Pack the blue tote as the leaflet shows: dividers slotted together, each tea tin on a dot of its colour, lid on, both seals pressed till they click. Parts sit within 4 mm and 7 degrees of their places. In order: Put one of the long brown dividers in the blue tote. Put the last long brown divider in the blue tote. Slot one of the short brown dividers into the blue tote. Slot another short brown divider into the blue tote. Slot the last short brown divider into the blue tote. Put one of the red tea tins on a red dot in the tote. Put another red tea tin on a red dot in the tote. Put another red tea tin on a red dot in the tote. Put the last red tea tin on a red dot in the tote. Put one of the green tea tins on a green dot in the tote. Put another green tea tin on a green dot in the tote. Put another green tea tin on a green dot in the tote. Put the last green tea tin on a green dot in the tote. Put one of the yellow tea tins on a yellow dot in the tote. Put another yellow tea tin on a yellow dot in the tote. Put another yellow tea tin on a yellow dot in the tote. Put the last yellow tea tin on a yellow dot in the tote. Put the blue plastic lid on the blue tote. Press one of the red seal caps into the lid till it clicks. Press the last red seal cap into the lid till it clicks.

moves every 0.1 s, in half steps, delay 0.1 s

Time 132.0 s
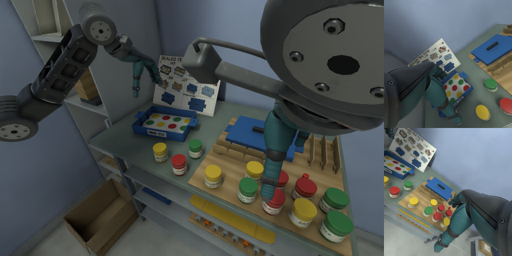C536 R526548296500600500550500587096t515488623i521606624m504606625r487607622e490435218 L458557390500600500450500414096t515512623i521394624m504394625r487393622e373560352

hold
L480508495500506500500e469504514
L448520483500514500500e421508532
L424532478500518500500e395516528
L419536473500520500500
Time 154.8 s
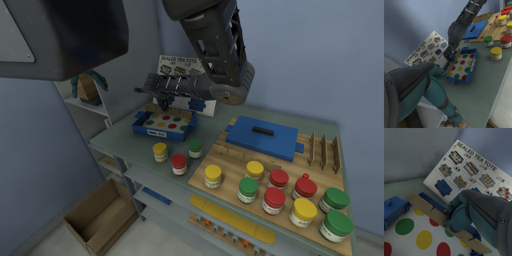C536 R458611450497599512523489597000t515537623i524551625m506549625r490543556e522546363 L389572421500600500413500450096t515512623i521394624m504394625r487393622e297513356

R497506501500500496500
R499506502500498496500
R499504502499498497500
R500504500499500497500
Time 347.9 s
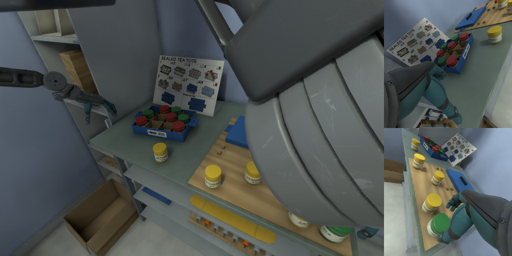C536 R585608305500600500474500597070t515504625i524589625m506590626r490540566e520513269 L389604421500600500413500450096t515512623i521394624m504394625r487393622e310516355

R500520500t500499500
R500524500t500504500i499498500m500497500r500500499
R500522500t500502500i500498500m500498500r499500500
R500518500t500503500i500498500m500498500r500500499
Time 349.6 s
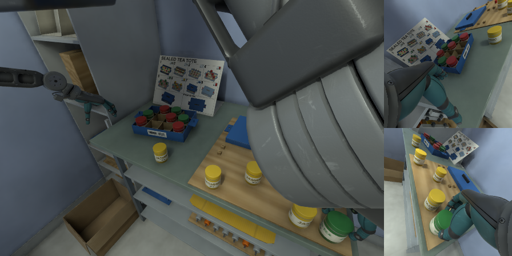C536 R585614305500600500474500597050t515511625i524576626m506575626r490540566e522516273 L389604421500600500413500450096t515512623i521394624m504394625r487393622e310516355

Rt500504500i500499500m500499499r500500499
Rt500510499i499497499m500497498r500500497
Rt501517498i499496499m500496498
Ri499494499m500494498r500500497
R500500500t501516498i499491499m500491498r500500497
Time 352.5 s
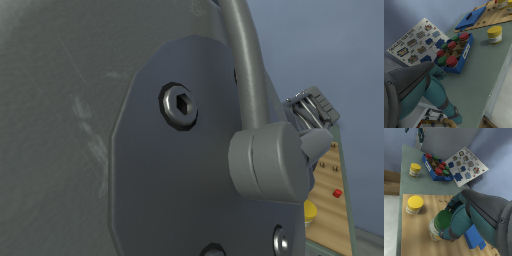C536 R535593349501600500467501595047t515513624i524576625m506575625r490542556e491515264 L389604421500600500413500450096t515512623i521394624m504394625r487393622e310516355

R431500562e521498497
R434500561500496500500e537496498
R432500560e530506508
R430500561502496501500
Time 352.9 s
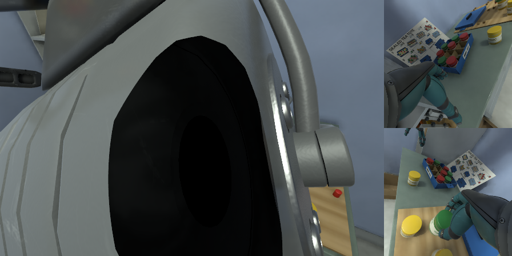C536 R520593362501600499465501594047t515513624i524576625m506575625r490542556e496515264 L389604421500600500413500450096t515512623i521394624m504394625r487393622e310515355

R429502563e499528524
R429500563500498500500e505528527
R431496562500496500500
R431496562e503532535
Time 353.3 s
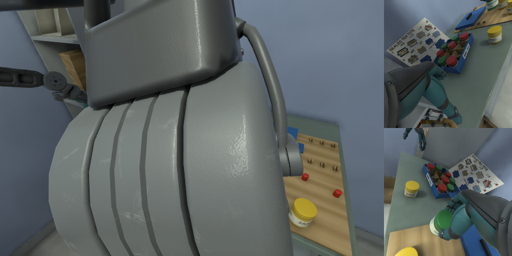C536 R505594375501600499463501593047t515513624i524576625m506575625r490542556e495521270 L389604421500600500413500450096t515512623i521394624m504394625r487393622e310516355

R430498561501498503500t499515498i500492499r500501499e503534539
R432500560500496500500e508532542
R430500561e515532546
R431498562500498500500e509534549
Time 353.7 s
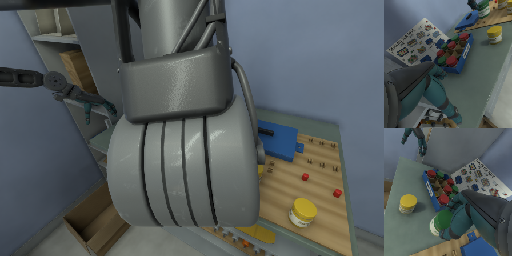C536 R490594388501600499461501592047t514513624i524575626m506575625r490543555e497528279 L389604421500600500413500450096t515512623i521394624m504394625r487393622e310515355

R432498560502496501500t502516498e505534554
R431498562e505532558
R431498562500496500500e511530563
R431498562e513530569
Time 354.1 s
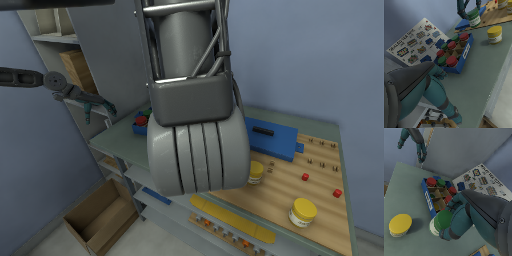C536 R475593402501600500459501591047t515513624i524575626m506575625r490543555e498536292 L389604421500600500413500450096t515512623i521394624m504394625r487393622e310515355

R431498562e509528572
R431500562501496503500e514524576
R431500562e517520582
R434498561500498500500e514516585
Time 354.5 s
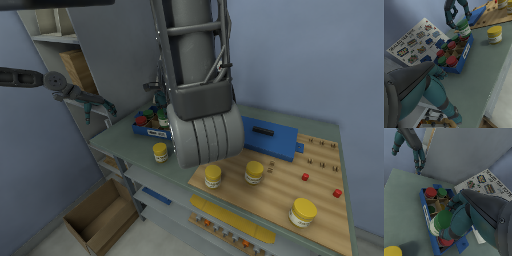C536 R460593415500600500457500590047t515513624i524575626m506574625r490543555e501541309 L389604421500600500413500450096t515512623i521394624m504394625r487393622e310516355

R433498558500498500500e516510589
R438502552502496501500e516504584
R453512541e510502570
R469520527e504500546
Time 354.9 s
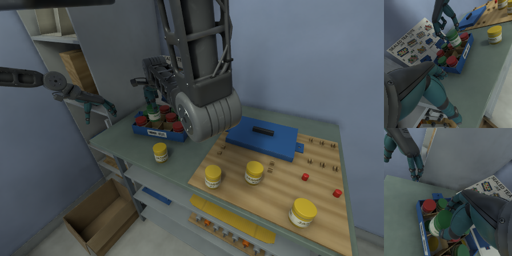C536 R449594425501600500456500590047t515513624i524575626m506574625r490543555e503542323 L389604421500600500413500450096t515512623i521394624m504394625r487393622e310515355

R485526513e507498526
R496522503
hold
R500502500
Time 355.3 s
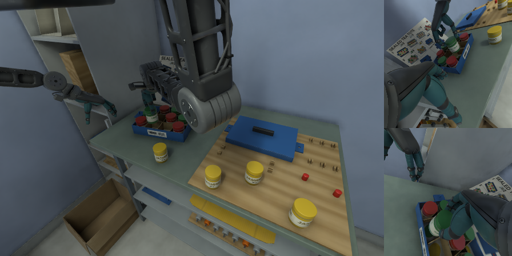C536 R446599428500600500456500590047t515513624i524575626m506574625r490543555e504542329 L389604421500600500413500450096t515512623i521394624m504394625r487393622e310516355

hold
hold
R500506500t502516498
R499516502
R499520502
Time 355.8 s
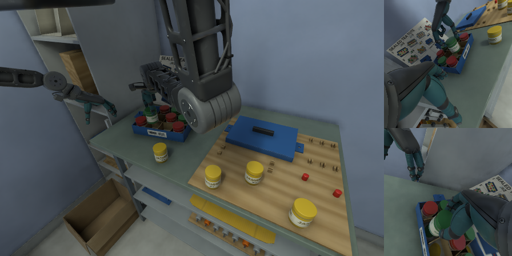C536 R446600428500600500456500590047t515513624i524575626m506574625r490543555e504542329 L389604421500600500413500450096t515512623i521394624m504394625r487393622e310515355

R501520503
R501524503
R500530500
R498532499
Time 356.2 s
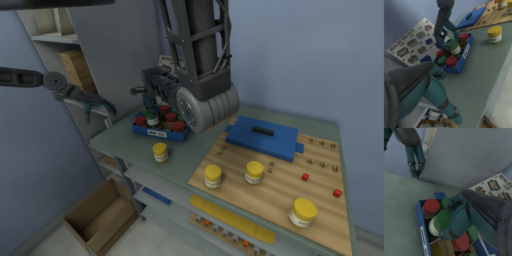C536 R446605428500600500456500590047t516513624i524575626m506574625r490543555e503542330 L389604421500600500413500450096t515512623i521394624m504394625r487393622e310515355

R500530500
R500528500
R500526500
R500522500
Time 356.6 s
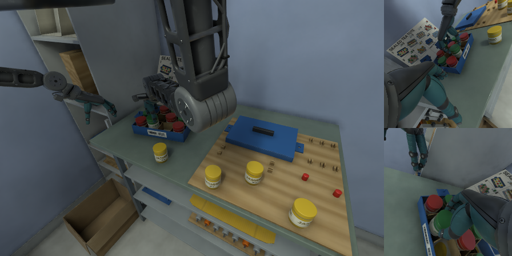C536 R446611428500600500456500590047t516513624i524575626m506574625r490543555e502542331 L389604421500600500413500450096t515512623i521394624m504394625r487393622e310515355

R500518500
R500512500
R501510498
hold
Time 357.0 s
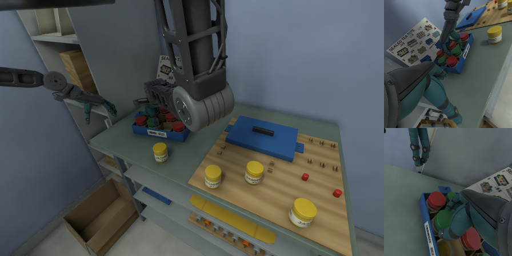C536 R446615428500600500455500590047t516513624i524575626m506574625r490543555e501542331 L389604421500600500413500450096t515512623i521394624m504394625r487393622e310516355

hold
Rt501512499i499494499m500495499
Rt500504500i500498500m500498500
Rt500499500i500501500m500501500
Rt500497500i500503500m500503500
Rt500495500i500505500m500505500
R500502500t500491500i500512500m500513500r500498504
Rt500496500i499510500m500511500r500499505
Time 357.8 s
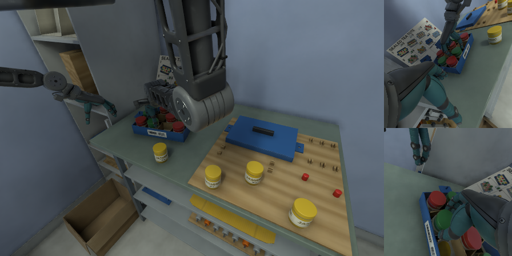C536 R446615428500600500456500590056t516508625i524580626m506579626r490543555e501542331 L389604421500600500413500450096t515512623i521394624m504394625r487393622e310516355

Ri499506500m500507500r500500507
Rm500501500r500499506
Rt499501500i500499500r500499505
Rr500498503
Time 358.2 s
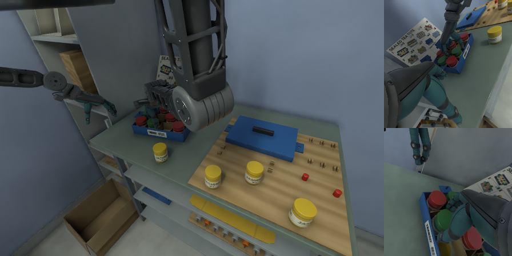C536 R446615428500600500456500590068t516505625i524588626m506588626r490542563e501542331 L389604421500600500413500450096t515512623i521394624m504394625r487393622e310515355

hold
Rt500501500
R500498500
R500488500
R500474500
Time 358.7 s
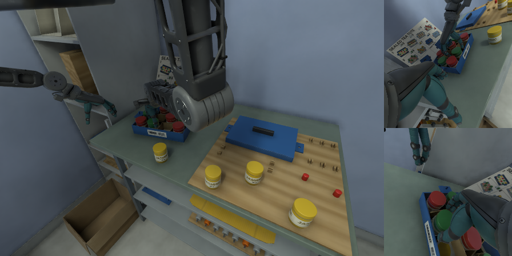C536 R446615428500600500455500590066t515506625i524587626m506587626r490540566e501542332 L389604421500600500413500450096t515512623i521394624m504394625r487393622e310515355

R500458500
R503450495
R510456471498502499500
R518470446498506499500t500499500i500501500m500501500
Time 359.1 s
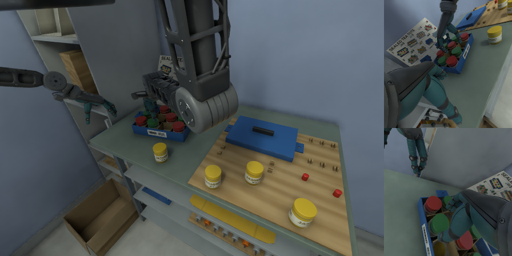C536 R447605426500600500456500590066t515506625i524587626m506587626r490540566e504542328 L389604422500600500413500450096t515512623i521394624m504394625r487393622e310515355

R524486425500510500500e528494427
R527496415500512500500t500498500i500502500m500502500
R528502411500510500500m500501500
R528502411500510500500m500501500
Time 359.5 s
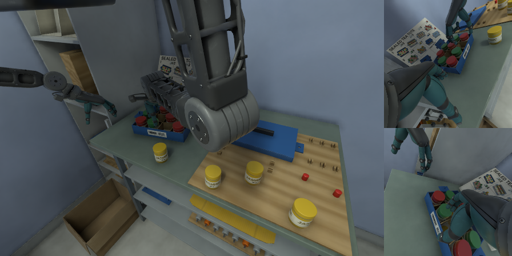C536 R452603409500600500463500593069t515505625i524589626m506589626r490540566e509540310 L389604421500600500413500450096t515512623i521394624m504394625r487393622e310516355

R528502411500512500500
R528500411500512500500t500499500i500501500m500501500
R526500417500510500500
R524504425498508499500
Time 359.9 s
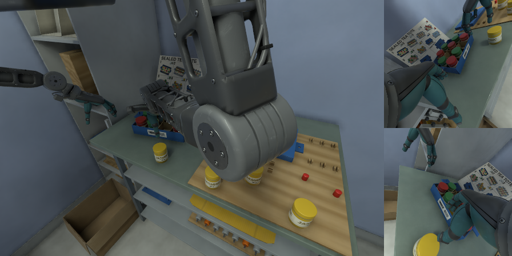C536 R458603390500600500471500596071t515504625i524590626m506590626r490540566e512533292 L389604421500600500413500450096t515512623i521394624m504394625r487393622e310516355

R517516444498506499500
R512526463500504500500
R504530482
R503526495
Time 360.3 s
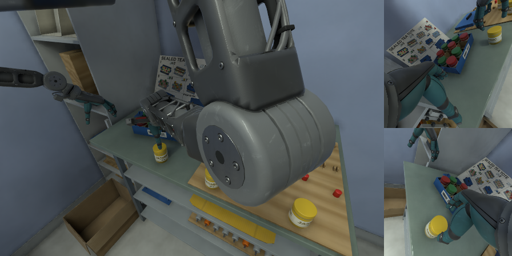C536 R461608381500600500474500597071t515504625i524590626m506590626r490540566e513529284 L389604421500600500413500450096t515512623i521394624m504394625r487393622e310516355

R499514502
hold
hold
R500500500
R500502500i500501500
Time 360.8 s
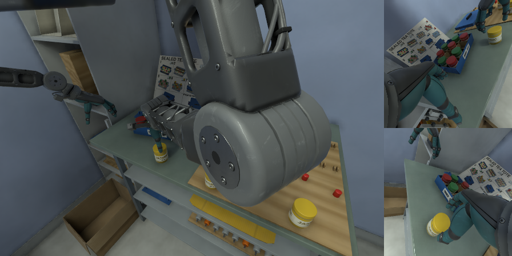C536 R461610381500600500474500596071t515504625i524590626m506590626r490540566e512529285 L389604421500600500413500450096t515512623i521394624m504394625r487393622e310516355

R500510500i500500499
R499518502i500501500
R499524502t500504500i500499500m500497500
R499524502t500502500i500498500m500498500
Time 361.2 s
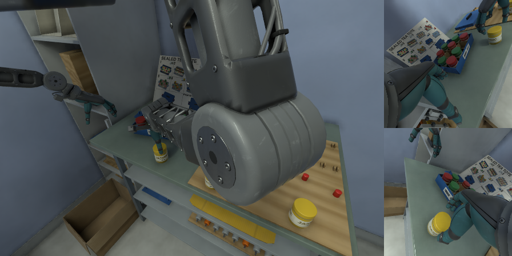C536 R461613381500600500474500596071t515504625i524591626m506589626r490540566e511530286 L389604421500600500413500450096t515512623i521394624m504394625r487393622e310516355

R500520500t500504500i500496500
R500514500t500499500i500498500
R501508498t500499500
Rt500499500
